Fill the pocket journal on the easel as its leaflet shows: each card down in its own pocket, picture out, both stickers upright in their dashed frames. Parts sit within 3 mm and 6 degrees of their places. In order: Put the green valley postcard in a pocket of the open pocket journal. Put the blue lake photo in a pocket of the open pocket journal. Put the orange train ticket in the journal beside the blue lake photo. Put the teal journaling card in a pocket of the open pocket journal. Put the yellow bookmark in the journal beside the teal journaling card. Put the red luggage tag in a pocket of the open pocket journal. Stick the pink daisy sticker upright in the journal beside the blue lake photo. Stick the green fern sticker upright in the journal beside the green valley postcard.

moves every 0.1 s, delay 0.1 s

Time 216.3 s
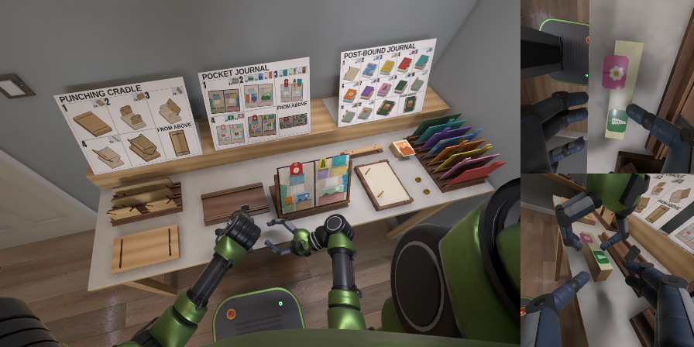C558 R509704314411529535518452586050t500466645i512533647m488533646e547652229 L485709312502600492477508597047t500532629i512469631m488469631e438655228

L505500500
L505500500
L506500500
L506500500
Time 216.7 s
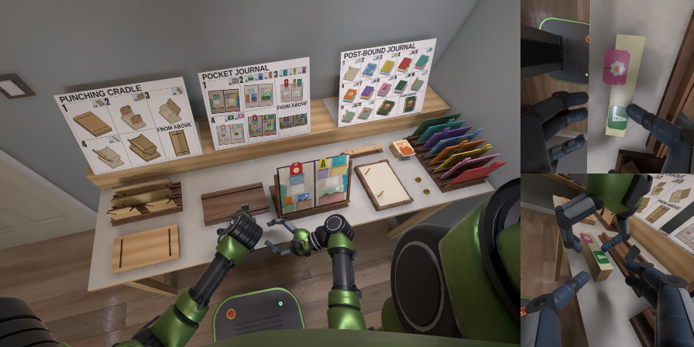C558 R509704314411529535518452586050t500466645i512533647m488533646e547652229 L487709312502600492477508597047t500532629i512469631m488469631e439655230

L506501501
L507501501
L507500502
L508500501t500501501
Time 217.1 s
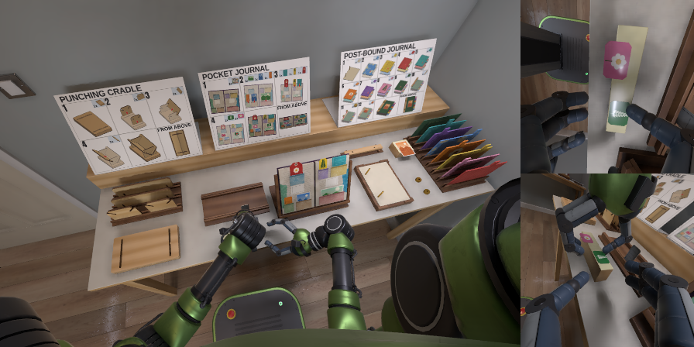C558 R509704314411529535518452586050t500466645i512533647m488533646e547652229 L489710313502600492477508597047t500532629i512469631m488469631e440655231

L508500501
L507500501
L506500500
L505500498
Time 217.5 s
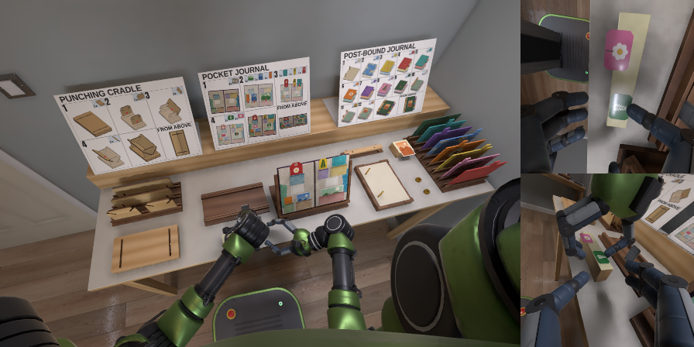C558 R509704314411529535518452586050t500466645i512533647m488533646e547652229 L491709313502600492477508597047t500533630i512469631m488469631e441655232

L503500497
L502500496
hold
Lt500499500
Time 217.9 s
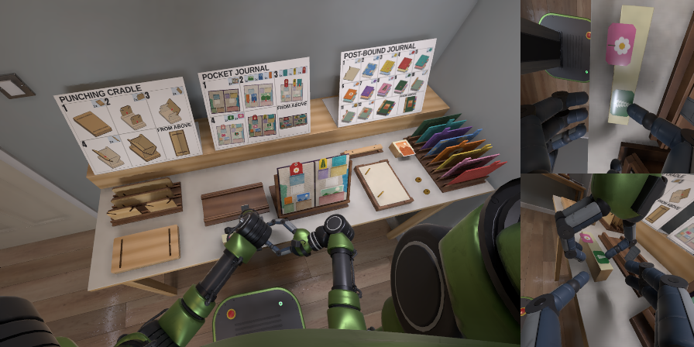C558 R509704314411529535518452586050t500466645i512533647m488533646e547652229 L492709313502600493477508597049t500534630i512469631m488469631e441655232

Lt500498500
L500501498t500497500
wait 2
L498499499t500496499
L496496501
L493494501500500500500t500496499
L490492501501500501500t500498500i500501500
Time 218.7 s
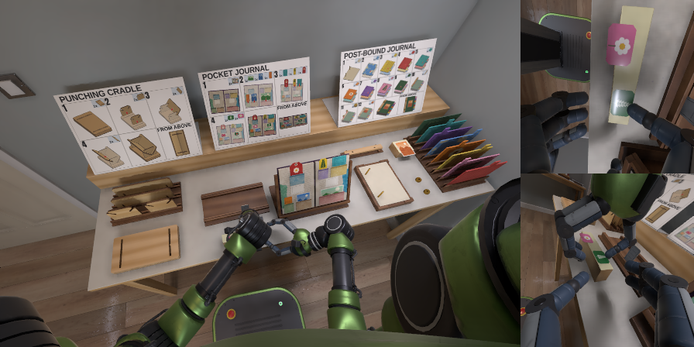C558 R509704314411529535518452586050t500466645i512533647m488533646e547652229 L491708313502600492477508597046t500531629i512469631m488469631e441655232

L486492500503500501500m500501500
L483493500505500501500t500499500
L480495500506500501500t500499500i500501500m500502500
L478497499506500502500m500501500
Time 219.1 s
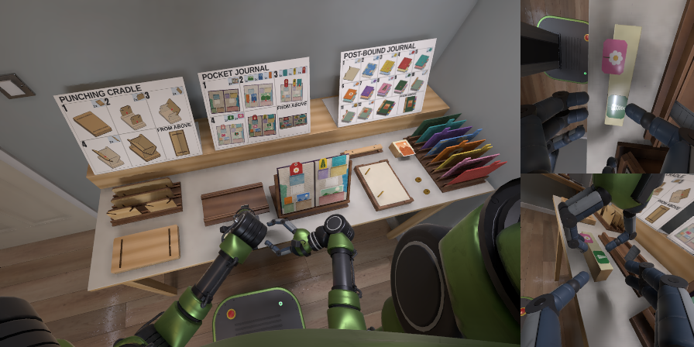C558 R509704314411529535518452586050t500466645i512533647m488533646e547652229 L487706314501600496477504597044t500531630i512469631m488469631e439655229

L477499499506500502500t500497499i500502499m500502500
L477500498506500502500t500499500i500501500
L479502498505500501500i500501500
L481503498504500501500
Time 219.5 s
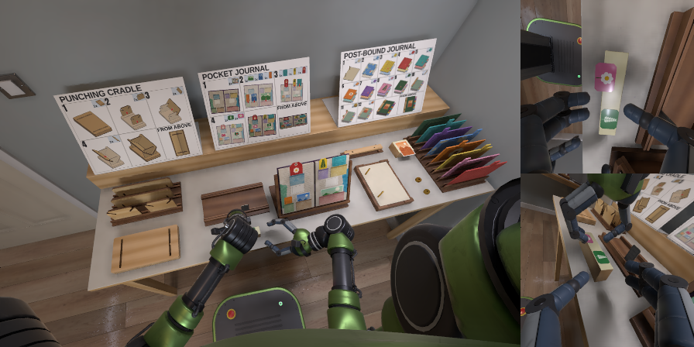C558 R509704314411529535518452586050t500466645i512533647m488533646e547652229 L480706314499600502477498597041t500529629i512471631m488471631e435654223

L484503498
L487504497
hold
L496502498
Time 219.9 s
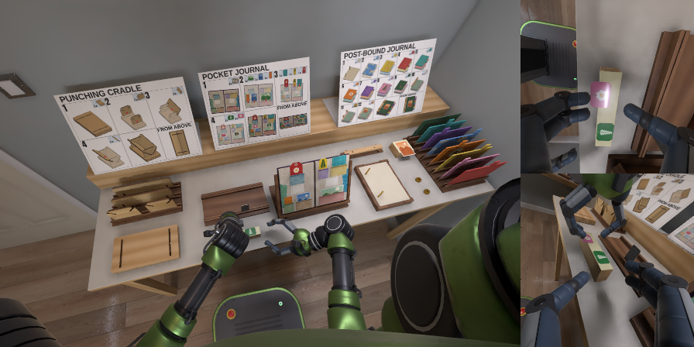C558 R509704314411529535518452586050t500466645i512533647m488533646e547652229 L474707313499600505477495597041t500529630i512471631m488471631e434654220

hold
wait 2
L500500499
L500501499
L500502499
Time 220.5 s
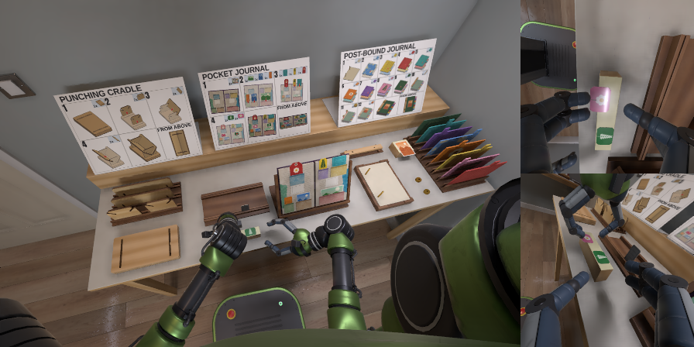C558 R509704314411529535518452586050t500466645i512533647m488533646e547652229 L474708313499600505477495597041t500529630i512471631m488471631e434654220

L500503499
L500503499
L499503498
L499503498
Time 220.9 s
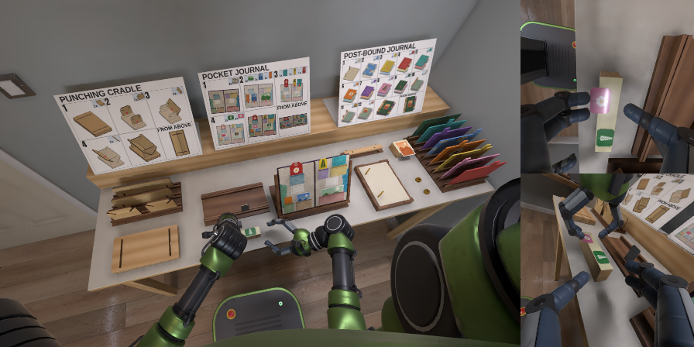C558 R509704314411529535518452586050t500466645i512533647m488533646e547652229 L474709313499600505477495597041t500529630i512471631m488471631e433654220

hold
hold
L500500500
L500500501
L500500502
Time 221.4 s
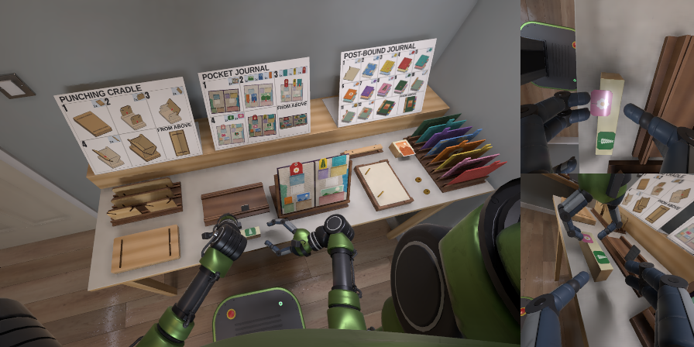C558 R509704314411529535518452586050t500466645i512533647m488533646e547652229 L474710313499600505477495597041t500529630i512471631m488471631e433654219

L500500503
hold
L499500502
hold
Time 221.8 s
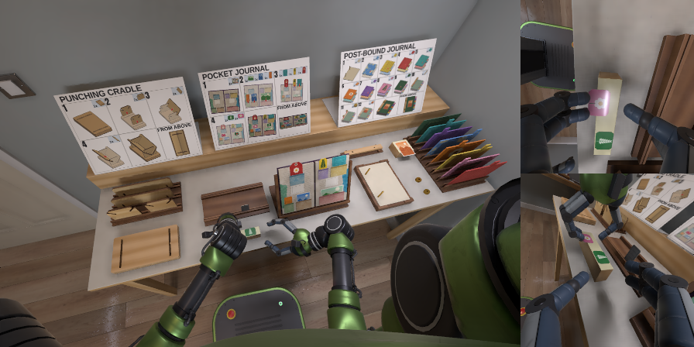C558 R509704314411529535518452586050t500466645i512533647m488533646e547652229 L474710314499600505477495597041t500529630i512471631m488471631e434654220

hold
L500499500
hold
hold
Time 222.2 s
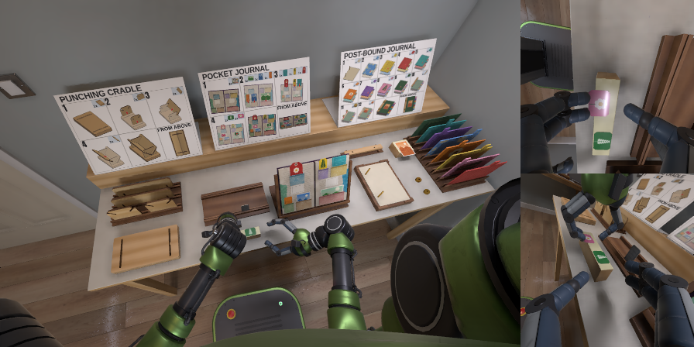C558 R509704314411529535518452586050t500466645i512533647m488533646e547652229 L473710314499600505477495597041t500529630i512471631m488471631e434654220

hold
hold
L500500500
L500501500
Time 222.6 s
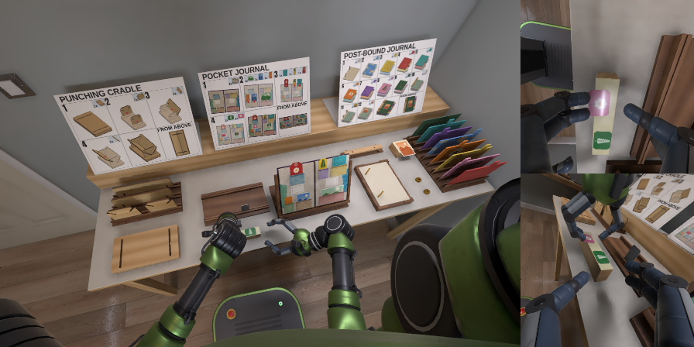C558 R509704314411529535518452586050t500466645i512533647m488533646e547652229 L473710314499600505477495597041t500529630i512471631m488471631e434654220

hold
hold
hold
L499500500
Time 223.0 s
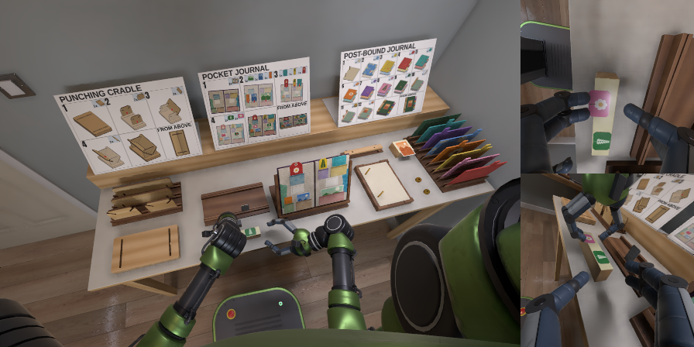C558 R509704314411529535518452586050t500466645i512533647m488533646e547652229 L473710314499600505477495597041t500529630i512471631m488471631e434654220

hold
hold
L500500500
hold
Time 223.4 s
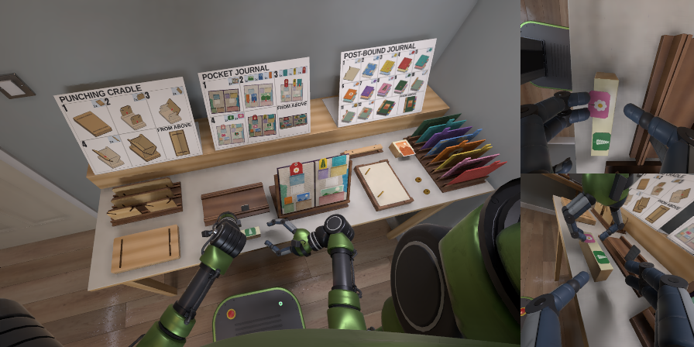C558 R509704314411529535518452586050t500466645i512533647m488533646e547652229 L473710314499600505477495597041t500529630i512471631m488471631e434654220

L500500500
hold
hold
hold
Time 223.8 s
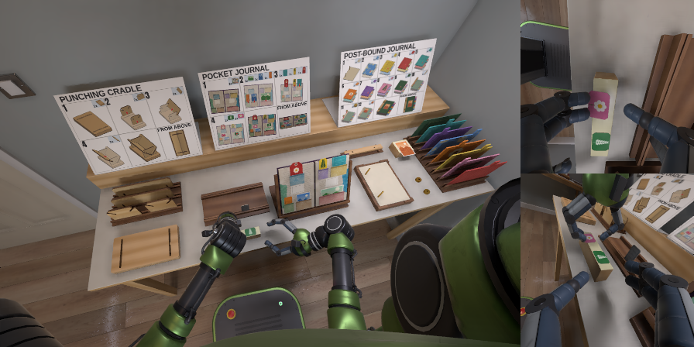C558 R509704314411529535518452586050t500466645i512533647m488533646e547652229 L473710315499600505477495597041t500529630i512471631m488471631e434654220

L500499500
hold
L500498499
hold
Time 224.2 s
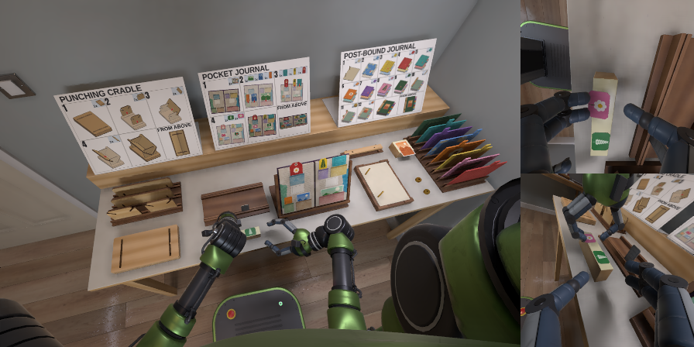C558 R509704314411529535518452586050t500466645i512533647m488533646e547652229 L473710315499600505476495597041t500529630i512471631m488471631e434654220

hold
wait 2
L500499500
hold
L500498500
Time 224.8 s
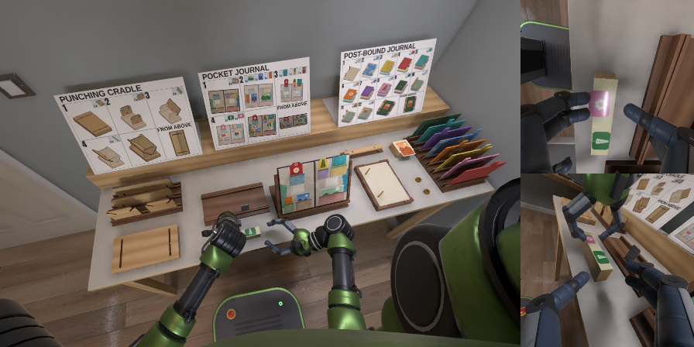C558 R509704314411529535518452586050t500466645i512533647m488533646e547652229 L473710315499600505477495597041t500529630i512471631m488471631e434654220

hold
hold
hold
L500500499
